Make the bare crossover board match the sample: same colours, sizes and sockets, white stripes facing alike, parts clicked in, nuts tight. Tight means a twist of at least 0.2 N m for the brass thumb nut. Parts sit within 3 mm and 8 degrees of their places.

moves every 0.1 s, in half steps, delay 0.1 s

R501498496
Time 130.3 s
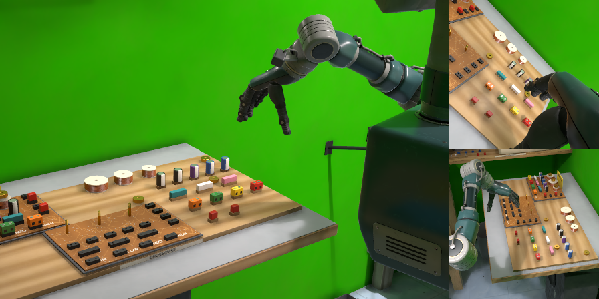C521 R524612586500600500424500565096t515488623i521606624m504606625r487607622l472604602e613598600

R501494496
R501482498e504484499
R499466497e504468499
R499452496e504454499
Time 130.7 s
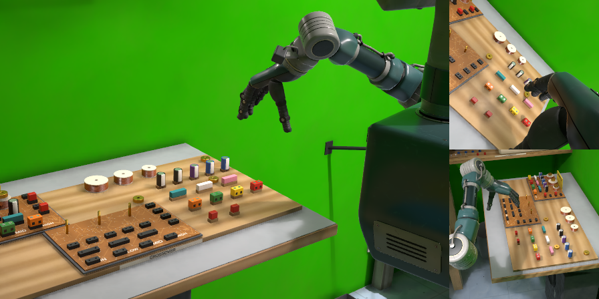C521 R524610586500600500424500565096t515488623i521606624m504606625r487607622l472604602e613597600

R499444496e502450501
R501442496e500450500
R501448498e503452499
R501452498e504454499
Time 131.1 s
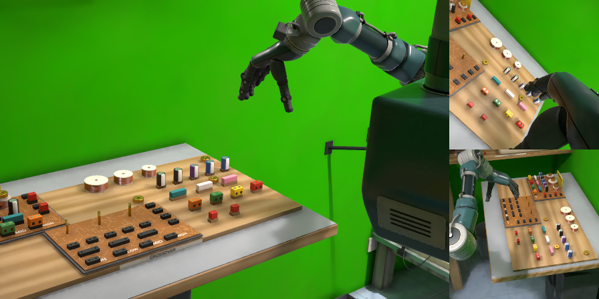C521 R524598586500600500424500565096t515488623i521606624m504606625r487607622l472604602e612587600

R499454496e504454499
R499452496e503454499
R499456496e504454499
R501466498e509462499
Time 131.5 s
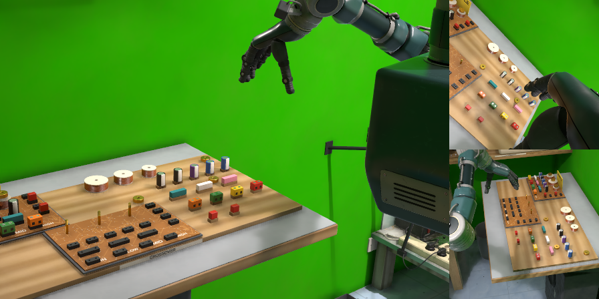C521 R524589586500600500424500565096t515488623i521606624m504606625r487607622l472604602e612577600

R501484496e509478499
hold
hold
hold
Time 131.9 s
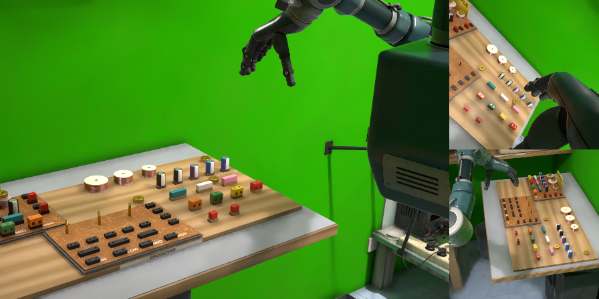C521 R524586586500600500424500565096t515488623i521606624m504606625r487607622l472604602e613572600

hold
hold
B505502505
B513505515
B524510527
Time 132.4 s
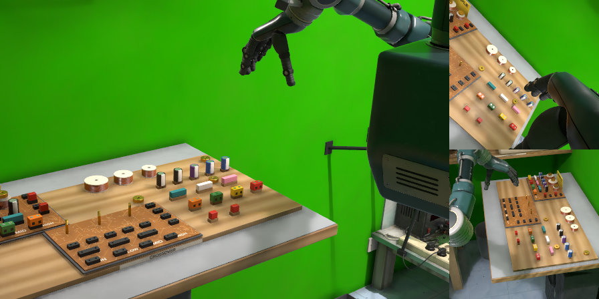C521 R524586586500600500424500564096t515488623i521606624m504606625r487607622l472604602e612572600

B534515538
B542519546
B547521552
B549522555
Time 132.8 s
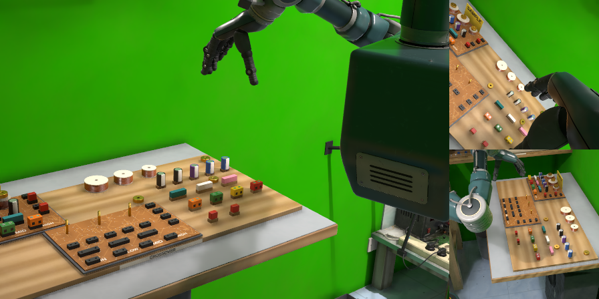C521 R500586583500600500418500557096t515488623i521606624m504606625r487607622l472604602e586572605

B549522555
B546520552
B541518546
B534515539
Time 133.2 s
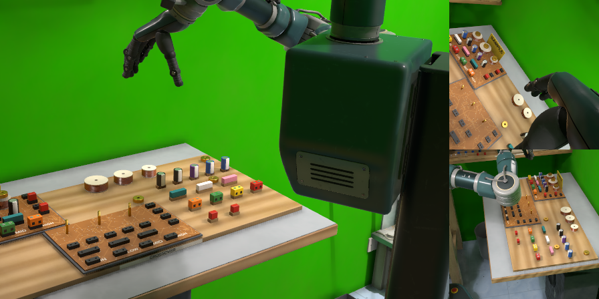C521 R462586573500600500410500543096t515488623i521606624m504606625r487607622l472604602e545572608

B525511529
B515506517
hold
hold
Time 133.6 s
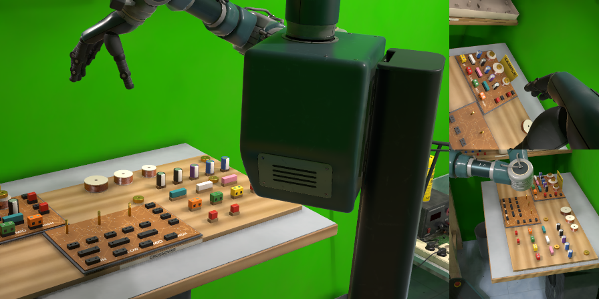C521 R442586564500600500406500535096t515488623i521606624m504606625r487607622l472604602e522572607

hold
hold
hold
hold
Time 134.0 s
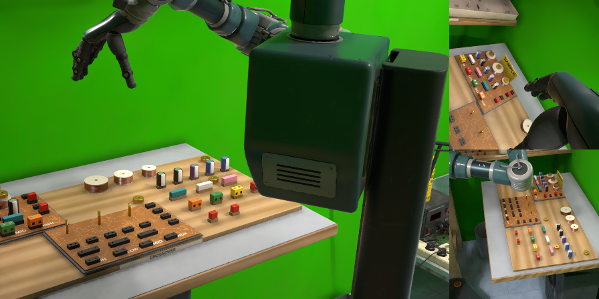C521 R444586565500600500406500535096t515488623i521606624m504606625r487607622l472604602e522572607

hold
hold
R503498497
Re495518496
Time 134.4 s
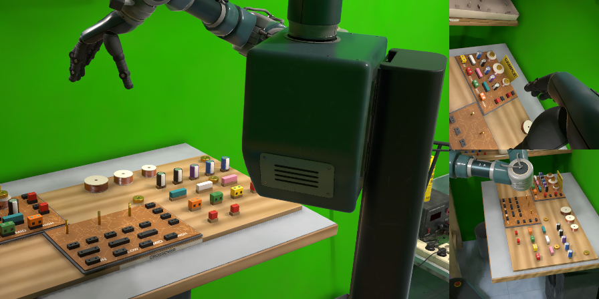C521 R443586565500600500406500535096t515488623i521606624m504606625r487607622l472604602e521572607

Re486540491
Re476556484
Re471560478
Re472560476
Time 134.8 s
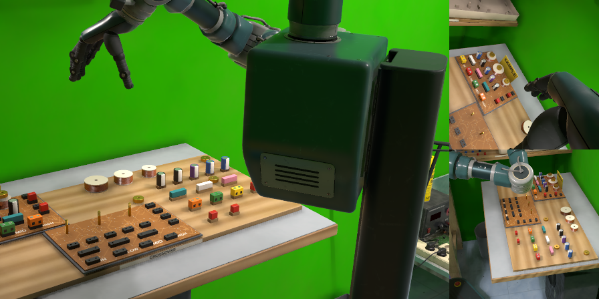C521 R443586565500600500406500535096t515488623i521606624m504606625r487607622l472604602e518578605

Re469558471
Re465558465
R501500496e473542472
hold
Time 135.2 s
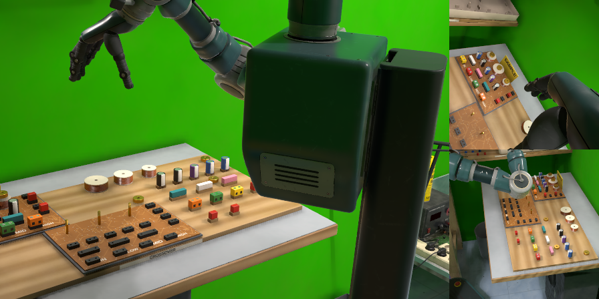C521 R443586565500600499406500535096t515488623i521606624m504606625r487607622l472604602e511591600

hold
hold
hold
Ri498500500m500487500r500495501
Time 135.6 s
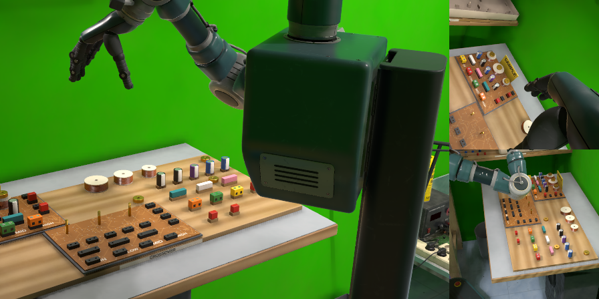C521 R443586565500600500406500535096t515488623i521606624m504606625r487607622l472604602e510593598

Ri496500500m500461491r500472499l501485506
Ri495500500m501443468r501440477l505454502
Rm502453454r502441452l507437478
Ri498500500m502477459r505465447l506452454
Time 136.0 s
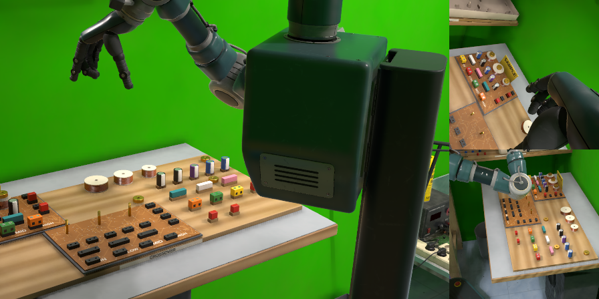C521 R443586565500600500406500535078t515488623i517605624m505556606r485559611l473572609e510593598

Rr502492467l504480457
hold
Rr500501497l501500496
R504504501t500504501i500496501l501501497
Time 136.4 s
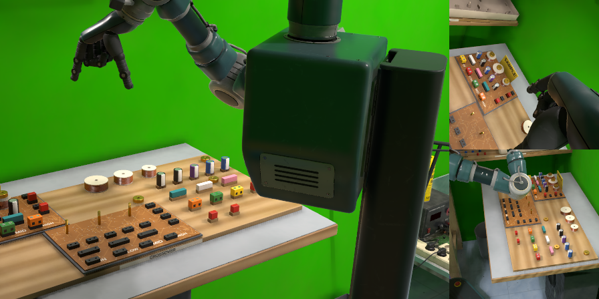C521 R443586565500600500406500535072t515488623i516605624m506544574r490540567l478538562e510593598

R510514509500502500500t500510501i500490501r500500499e534494517
R517530520500506500500t500511501i500489501l500501498e563486531
R527546532500510500500t500513500i500487500e587482537
R534562543500512500500t500512500i500487500e601494531
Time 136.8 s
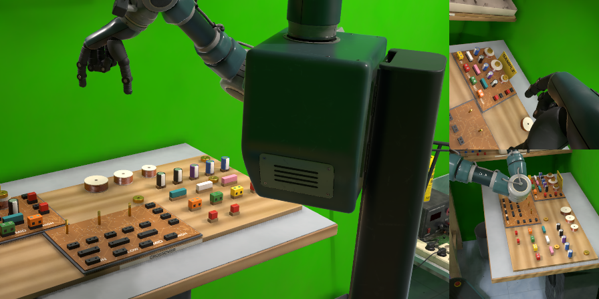C521 R445590568500600500407500538056t515498624i516594625m506544574r490540566l479539560e516592601

R543576556500516500500t500513500i500487500e617502523
R547586564500520500500t500514500i500487500e623500515
R550592567500524500500t500512500i500488500e627484512
R552594567502526501500t500510500i500488500
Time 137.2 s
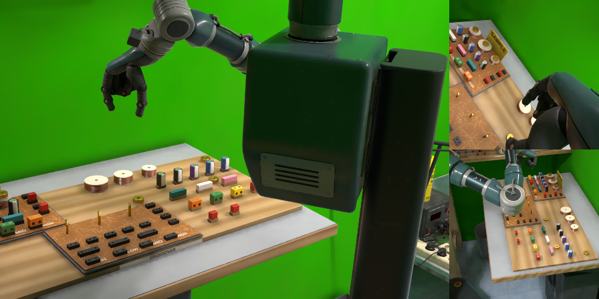C521 R453607580500600500413501549032t515514624i516578625m506544574r490540566l479539560e538591606

R554594568502528501500t500509500i500489500
R552594565502528501500t500509500i500496500
R552592567500526500500t500504500i499496500
R550592567500524500500t500505499i500493499m500500499r500500499l500500499
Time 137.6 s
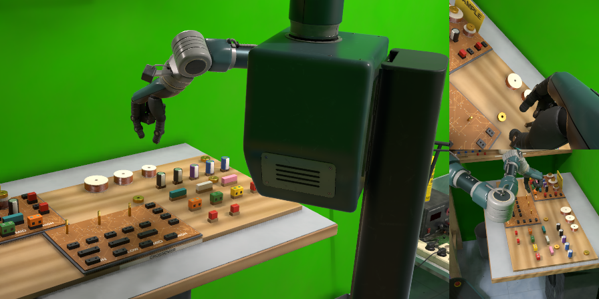C521 R464626595500600500424500565015t515525624i516567625m506544574r490540566l479539560e559583607

R551590569502524501500t499500500i499500500m500499500r499500500l501500500
R549586564502522501500t500504499i500496499r499500500l501500500
R541574555502518501500t501514496i502488496m500500498r500500498l500500498
R532560544500512500500t500499500i500501500m500501500r501500500l499500500
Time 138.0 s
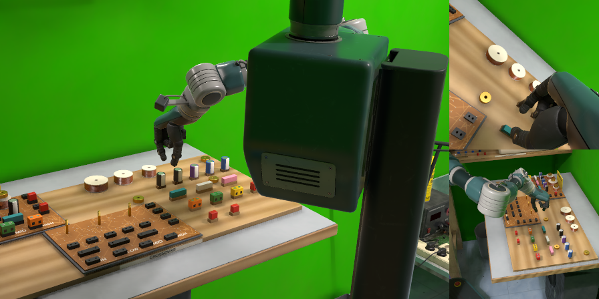C521 R474645609500600500435500576010t515528624i515563625m506543574r489540566l479539559e568572607

R523544533500508500500t501505499i501495499m500500499r500500499l500500499
R516528522502506501500t499493502i498508502m500500502r500500501l500500501
R508514507i499505501r500500501l501500501
hold
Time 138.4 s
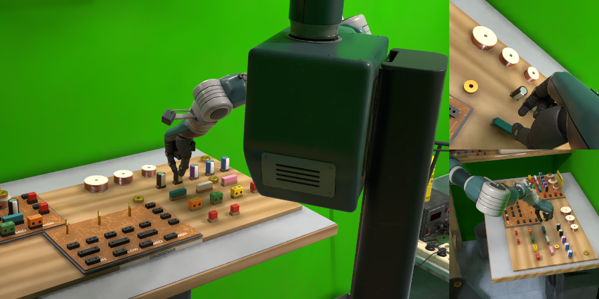C521 R478653615500600500439500579006t515531623i516561624m507543574r490540565l478539559e569571607

R501498496500500500500
hold
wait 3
R501498496
R502498494
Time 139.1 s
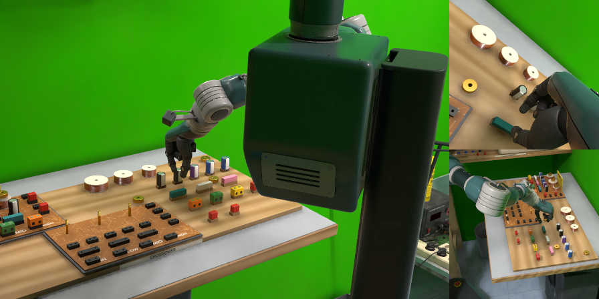C521 R478653615500600500439500579011t515528624i515565625m507544575r490540566l479539560e569571606

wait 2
R501498498
hold
R501506498
R499518497
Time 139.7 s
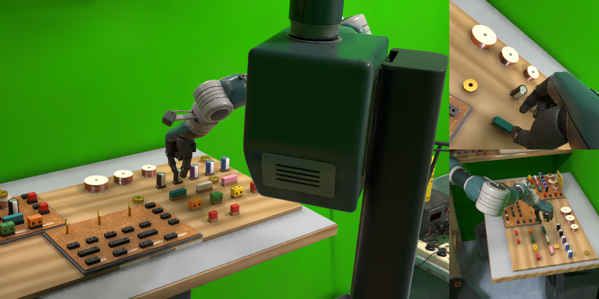C521 R478653615500600501439500579011t515528624i515565625m507544575r490540566l479539560e569571607

R499530497
R499536497
R501538498
R500538500
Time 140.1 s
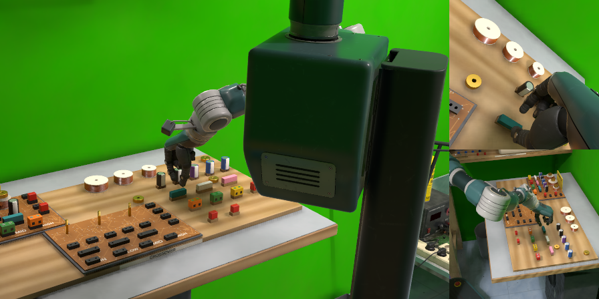C521 R478660615500600500439500580011t515528624i515565625m507544575r490540566l479539560e568576606

R499532497
R499526497
R501514498
hold
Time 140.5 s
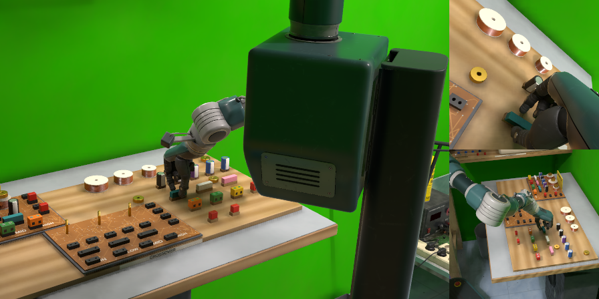C521 R478666615500600500439500579011t515528624i515565625m507544575r490540566l479539560e568582605

hold
R504500495
R506502494
hold
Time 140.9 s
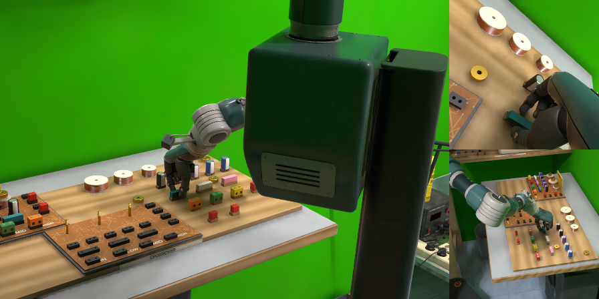C521 R478667615500600500439500579011t515528624i515565625m507544575r490540566l479539560e568583605

hold
hold
Rt500505500i500497500
hold
Ri500497500
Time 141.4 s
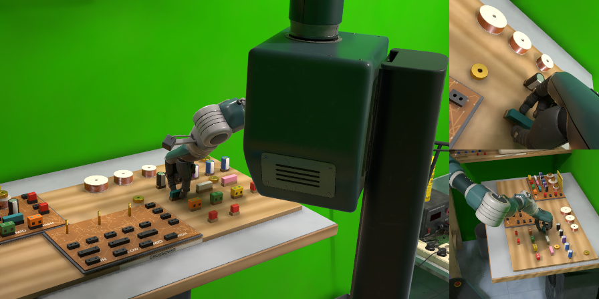C521 R478667615500600501439500579008t515530624i515564625m507544575r490540566l479539560e568582605

Rt500504500i500496500
hold
Rt500503500i500496500
Rt500504500i500496500
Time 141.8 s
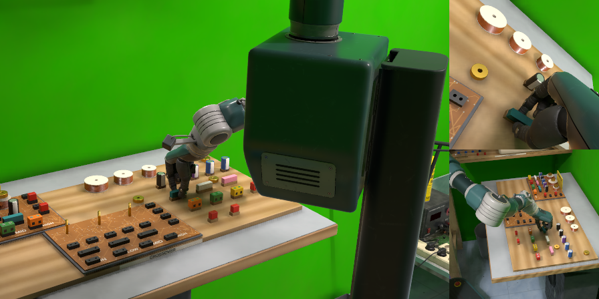C521 R478667615500600500439500579002t515534624i516560625m507544575r490540566l479539560e568582605

Rt501503499i501497499m500500499
Rt501509497i501491497m500500497r500500498l500501498
Rt502515494i503485494r500500497l501500497
R501492498t502516494m500500497
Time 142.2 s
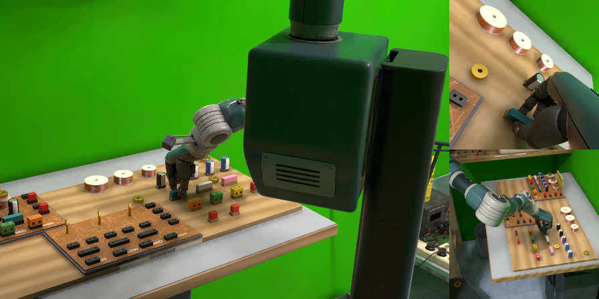C521 R478667615500600500439500579000t515536624i516558625m507544573r490540565l479539559e568582605

R501480496i503484494m500500497r500500497l501500497
R497464491t501515495m500500497r500500497
R488452477m500500497l500500498
R472456451m500500497r500500497l500500498
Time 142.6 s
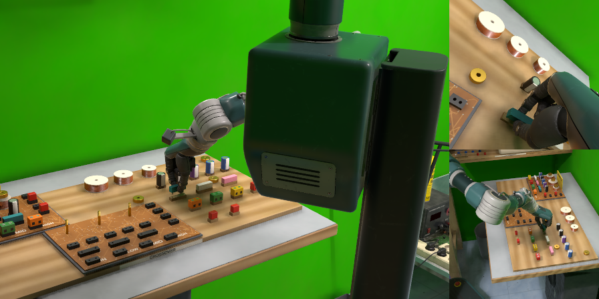C521 R478662614500600501439499580000t515537624i517558625m507544569r490540561l479539555e568580605

R457476419
R449496393t502515495m500500497r500501497l500501498
R450504381
R461502376m500500497l500501498
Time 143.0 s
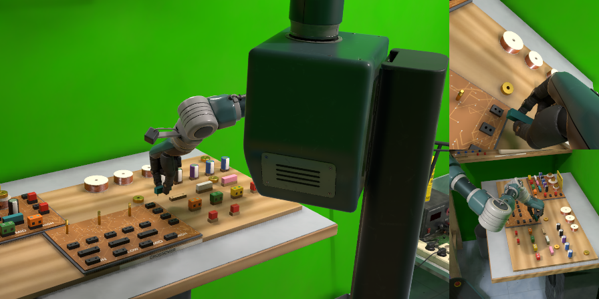C521 R469658597500600500439500580000t515537624i517558625m507544566r491540558l479540553e564592603

R476502374r499501498
R488502381
R498504396t503515495m500501498r499501499l500501499
R505510422
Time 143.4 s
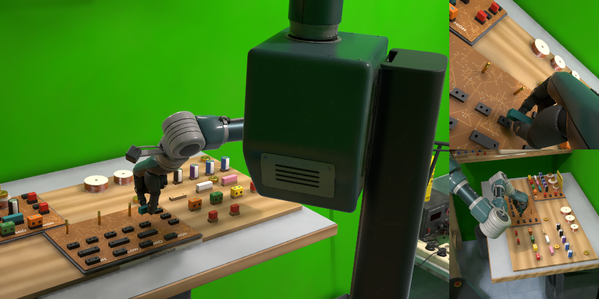C521 R464659573500600501439499580000t515537624i517558625m507544564r490541556l479541551e553612595

R505518451
R504520476r500502499
hold
R501502496
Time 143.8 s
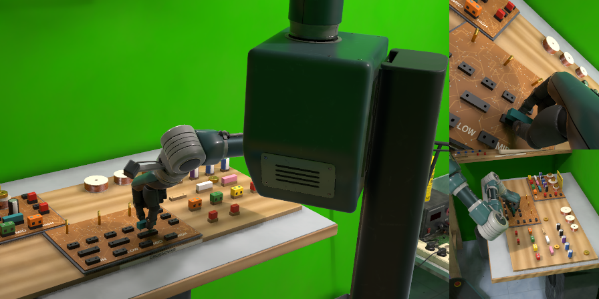C521 R465662564500600501439499580000t515537624i517558625m507545562r490543556l478542551e550619590

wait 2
R504502495501504503500
R506504494503508505500
R506506496e504500501
R503506499
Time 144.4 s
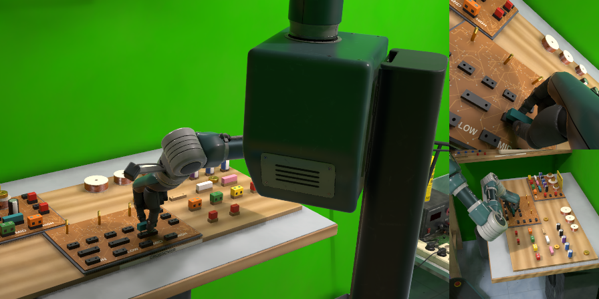C521 R465663564498600501442498581000t515537624i517558625m507545562r490543556l478542551e550620589

R501508498
R501510498
hold
hold
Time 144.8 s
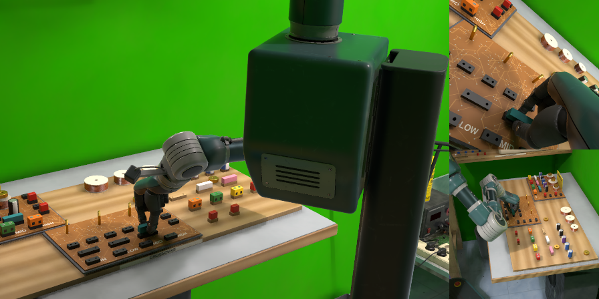C521 R465664564498600502442497582000t516536624i517558625m507545562r490543556l478542551e550620589

hold
R501510498
R501514496
R501516498
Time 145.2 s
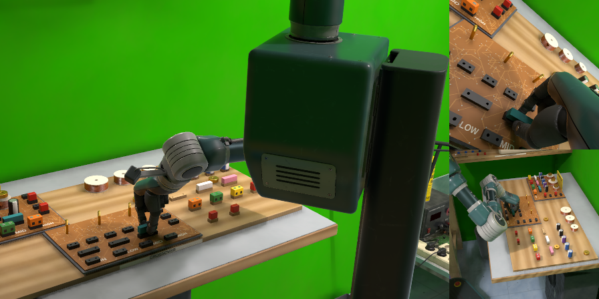C521 R465664564498600502442497582000t516536624i517558625m507545562r490543556l478542551e550620589

R501516498
hold
hold
R501506498t501508498i501492498
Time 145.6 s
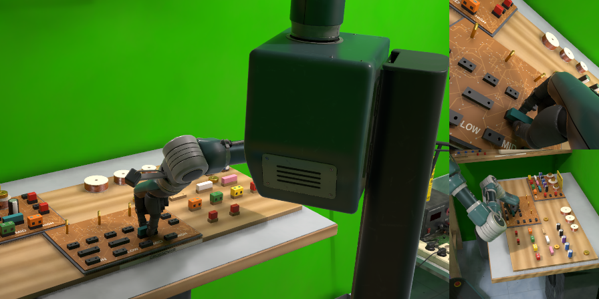C521 R465665564497600502442497582000t516537624i517558625m507545562r490543556l478542551e551621588

R501498498t500499500i500499500
R501496498i500501500
R501490498t500498500i500501500
R501478496t500499500i500502500
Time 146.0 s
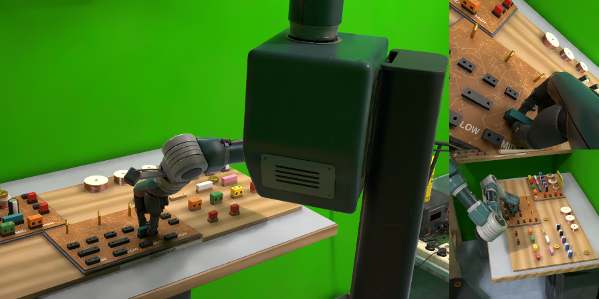C521 R465665564498600501442498582003t515534624i517559625m507545562r490543556l478542551e551621589

R501468503t500498500i500502500
R501462523t500495500i499505500m500499504r500498504l500499503
R500464552i499504500
R501474587i499503500m500499508r500498507l501498506e533430547
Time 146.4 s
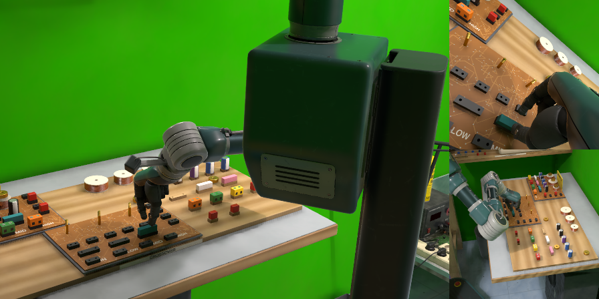C521 R465658567498600502442497582008t515531624i516563625m507544564r490542557l478541552e550619590

R508486610m500500504r500500504l500499504
R519494624500498500500r500500504l500500503
R531498626m499500502r500500502l500500502
R546498622501498498500r500500502
